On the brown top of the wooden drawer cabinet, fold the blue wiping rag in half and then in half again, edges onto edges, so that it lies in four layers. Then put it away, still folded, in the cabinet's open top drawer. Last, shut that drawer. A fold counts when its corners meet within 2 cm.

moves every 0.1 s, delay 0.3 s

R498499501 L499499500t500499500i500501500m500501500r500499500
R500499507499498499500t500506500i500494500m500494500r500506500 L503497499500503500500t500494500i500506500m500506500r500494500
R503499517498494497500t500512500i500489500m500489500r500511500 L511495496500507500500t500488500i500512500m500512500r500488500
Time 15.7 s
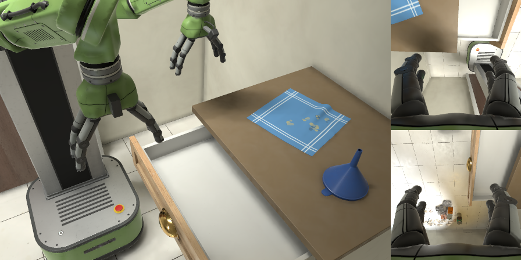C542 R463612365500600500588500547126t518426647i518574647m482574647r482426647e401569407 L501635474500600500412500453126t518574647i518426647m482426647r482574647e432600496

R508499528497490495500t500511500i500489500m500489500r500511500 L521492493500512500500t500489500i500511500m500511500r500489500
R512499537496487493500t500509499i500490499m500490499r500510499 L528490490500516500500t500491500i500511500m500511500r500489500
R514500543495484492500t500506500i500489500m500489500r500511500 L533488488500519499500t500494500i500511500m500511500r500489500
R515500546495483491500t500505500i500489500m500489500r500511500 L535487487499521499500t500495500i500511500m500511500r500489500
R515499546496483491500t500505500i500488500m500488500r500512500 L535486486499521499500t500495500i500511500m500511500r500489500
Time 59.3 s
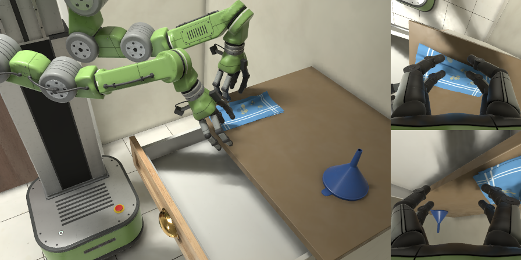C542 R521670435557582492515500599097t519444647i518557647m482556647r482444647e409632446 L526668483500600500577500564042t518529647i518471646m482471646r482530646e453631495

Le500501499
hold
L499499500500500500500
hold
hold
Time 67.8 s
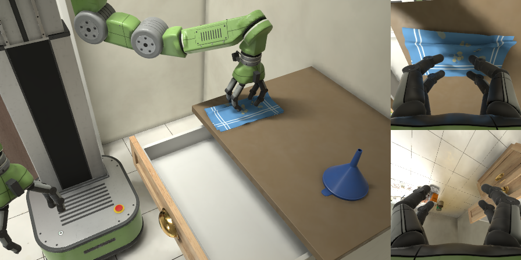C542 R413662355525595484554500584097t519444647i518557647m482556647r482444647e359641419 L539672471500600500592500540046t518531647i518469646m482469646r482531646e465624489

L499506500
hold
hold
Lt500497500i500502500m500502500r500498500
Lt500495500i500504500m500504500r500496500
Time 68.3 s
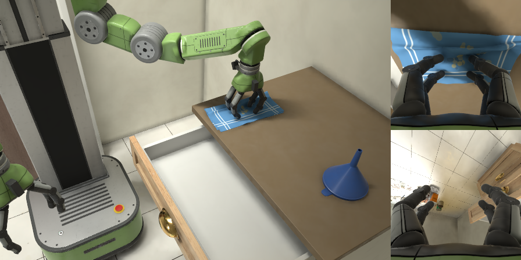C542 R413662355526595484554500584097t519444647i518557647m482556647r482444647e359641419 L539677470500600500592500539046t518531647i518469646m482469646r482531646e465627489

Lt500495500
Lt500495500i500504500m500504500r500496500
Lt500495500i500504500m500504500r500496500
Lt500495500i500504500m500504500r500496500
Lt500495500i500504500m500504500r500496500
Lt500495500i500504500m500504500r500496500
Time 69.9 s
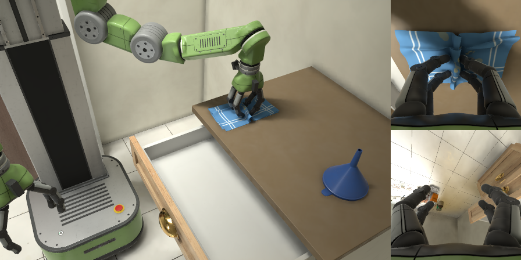C542 R413662355525595484554500584097t519444647i518557647m482556647r482444647e359641419 L539677470501600500592499539011t518510647i518483647m482484647r482516647e465627489

Lt500495500i500505500m500505500r500495500
Li500506500m500505500r500495500
Lt500499499m500506500r500495500
Li500502499m500507500r500494500
Lm500508499r500493499
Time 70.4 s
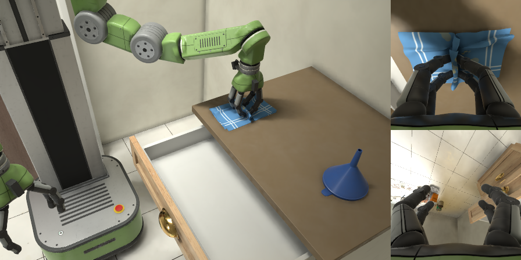C542 R413662355525595484554500584097t519444647i518557647m482556647r482444647e359641419 L539677470501600500592499539001t518504648i518486647m482491647r482509647e465627489

Lt500492497i500511496m500511495r500489495
Lt500481490i500527486m500527484r500473484
Lt500472482i500540475m500539471r500460472
Lt500469479i500543470m500543467r500457468
Lt500470479m500542468
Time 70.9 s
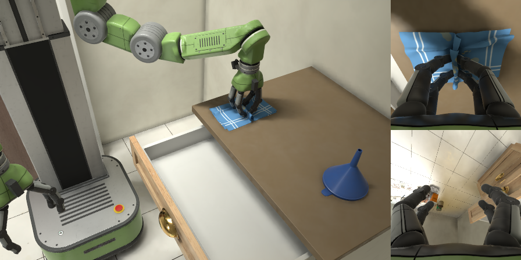C542 R413662355526595484554500584097t519444647i518557647m482556647r482444647e359641419 L539676470501600499592500539000t518504647i518488647m482492648r482509648e464627489

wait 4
L498501500
L498495500
L497489500
L497485500
L496484500
L497483499
L498484499
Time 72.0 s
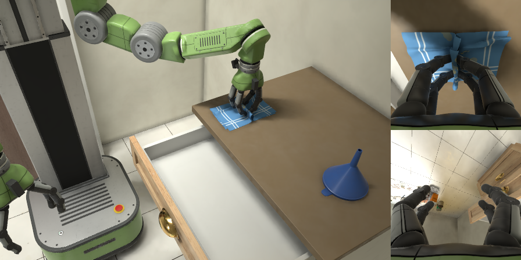C542 R414662355525595484554500584097t519444647i518557647m482556647r482444647e359641419 L538674470500600499592500539000t518503647i518488647m482493648r482508648e464626489

L498490500
hold
hold
L499498500
L498496500
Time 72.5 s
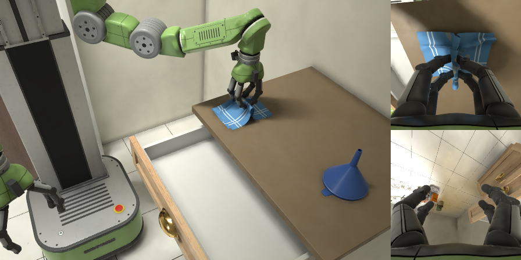C542 R413662355525595484554500584097t519444647i518557647m482556647r482444647e359641419 L538668470500600500592500539000t518503647i518488647m482493648r482508648e464623489

L496485499
L493473498
L490464497
L491463497
Re500501499 L503474502e506477499
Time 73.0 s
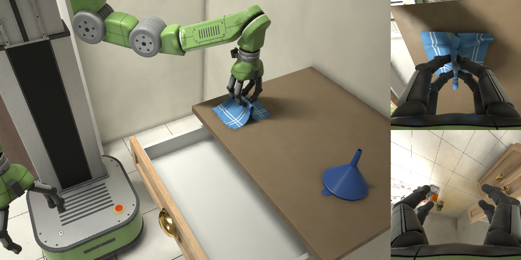C542 R414662355525595484554500584097t519444647i518557647m482556647r482444647e359641419 L537663470501600499592500539000t518503647i518488647m482493648r482508648e464620489

Re501502499 L515489507e515482500
L524503511
L527511512
L525517513
L522521512
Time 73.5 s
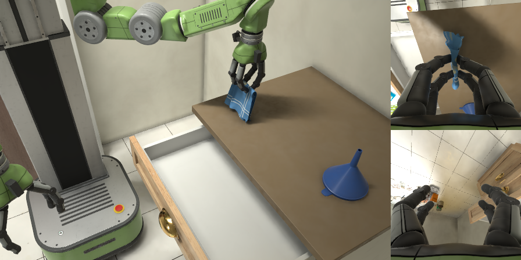C542 R413662355526595484554500584097t519444647i518557647m482556647r482444647e359642419 L540653471500600500592500539000t518503647i518488647m482493648r482508648e468611489

L521524511
L521524510
L522525510
L521525510
L519523509
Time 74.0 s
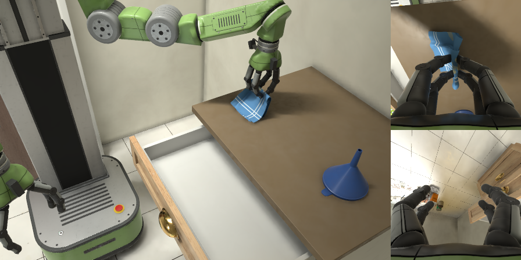C542 R413662355526595484554500584097t519444647i518557647m482556647r482444647e359642419 L553664477499600500592501539000t518503647i518488647m482493648r482508648e478614490

L516519508
L509511505
hold
L499499501
hold
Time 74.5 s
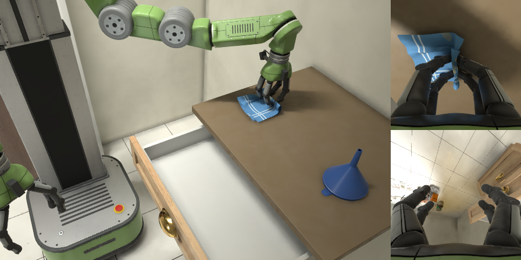C542 R414662355525595484554500584097t519444647i518557647m482556647r482444647e359642419 L562675480499600500592501539000t518503647i518488647m482493648r482508648e486615491

R500499502
R510499509499500497500 L499499500
R522500517498499495500
R533500526496498492500
R540500532495498490500
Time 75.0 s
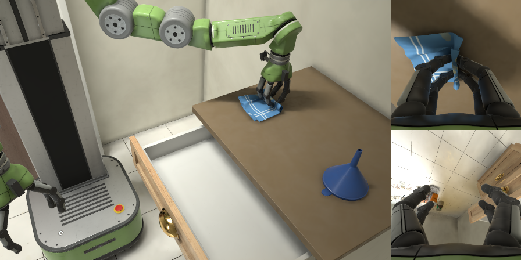C542 R416662357528595483554500584097t519444647i518557647m482556647r482444647e359642420 L562675481500600500592500539000t518503647i518488647m482493648r482508648e485616491

R543500535495497489500
R544501535495497489500
R544501535495497489500
R544501534495498489500
R544500534495497489500
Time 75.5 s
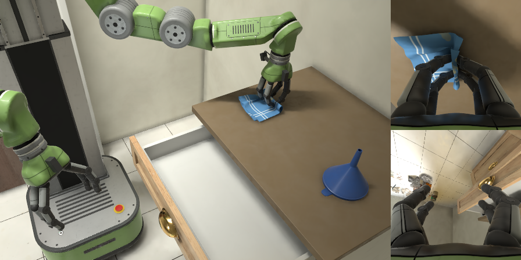C542 R438662373543587476550499587097t519444647i518557647m482556647r482444647e361648429 L562675481500600500592500539000t518503647i518488647m482493648r482508648e485616491

R545500535495497489500
R545501535495497489500
R544501534494498488500
R544501534494497488500
R544502534495497489500
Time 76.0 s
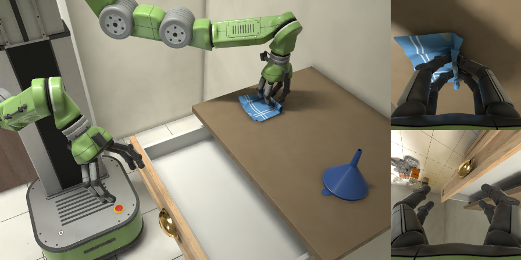C542 R460663388557577472546498589097t519444647i518557647m482556647r482444647e363650438 L562675481500600500592500539000t518503647i518488647m482493648r482508648e485616491

R545502534495497489500
R545502534495497489500
R544502534494497489500
R544502534494497489500
R544502534494497489500
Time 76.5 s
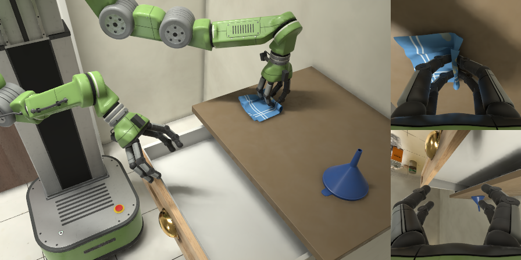C542 R484663405572562468542498591097t519444647i518557647m482556647r482444647e368650444 L562675481500600500592500539000t518503647i518488647m482493648r482508648e485616491

R543502532495498489500
R535502526496498491500
R525501519497498494500
R512500510498499496500
R503499504
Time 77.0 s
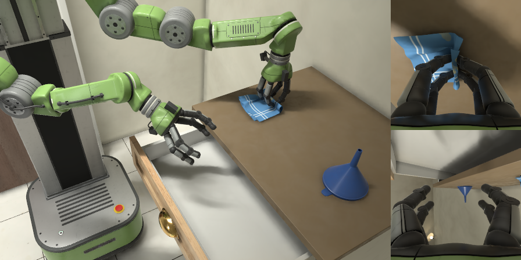C542 R506664422583545466538499593097t519444647i518557647m482556647r482444647e378647449 L562675481500600500592500539000t518503647i518488647m482493648r482508648e485616491

hold
hold
hold
hold
R488499492501500503500 Lt500474483i500539475m500538473r500462473
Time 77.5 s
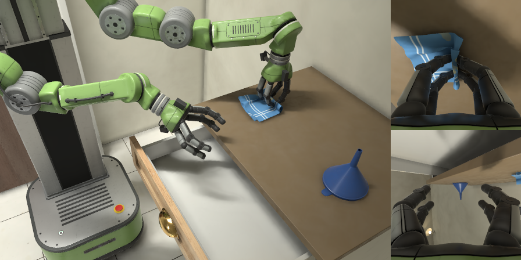C542 R510664424584542466537500593097t519444647i518557647m482556647r482444647e380646450 L562675481500600500592500539000t518503647i518488647m482493648r482508648e485616491

R475499483502501505500 Lt500492493i500520489m500518488r500482488
R463498473504502508500 Lt500515499i500496498m500492498r500507498
R457497469505503509500 Lt500522500i500486500m500482499r500517499
R454497467505502510500 Lt500523500i500481501m500479500r500520500
R453498466505502511500 Lt500512500i500487501m500485501r500514501
R453498466505503511500 Lt500503500i500495500m500495500r500505500
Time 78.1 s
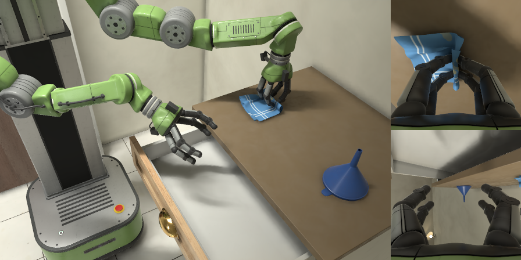C542 R499664416580550467539499592097t519444647i518557647m482556647r482444647e373649447 L562675481500600500592500539006t518511645i518489645m482490645r482510645e485616491

R453497466505503511500 L499497500i500501500m500501500r500499500
R453498466505503511500 L498487500t500495499i500509498m500509498r500492498
R453497465505503511500 L497477499500498500500t500490498i500516496m500516496r500484496
R453498465505503511500 L495478499500489500500t500488497i500518495m500517495r500483495
R453497465506503511500 L494486498500479500500t500504501i500493502m500493502r500507502
